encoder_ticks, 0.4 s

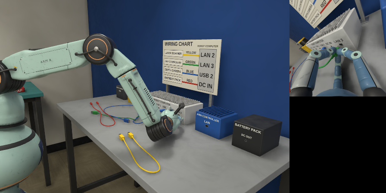R joints 38 64 80 104 79 6, 620 -222 48, 82 56 -13, 13 -40 -91, 6, tips 0 -13 147, 4 2 144, -14 9 147. Torso joints 280. Base. Camera -45 -924 381, 56 79 -24, 82 -58 0
2483,2773,2964,3232,2946,2120,6,0,-13,147,4,2,144,-14,9,147,280,0,0,2048

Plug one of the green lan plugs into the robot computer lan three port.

2477,2781,2943,3235,2939,2131,0,-1,-6,143,4,1,144,-7,0,142,280,0,0,2048
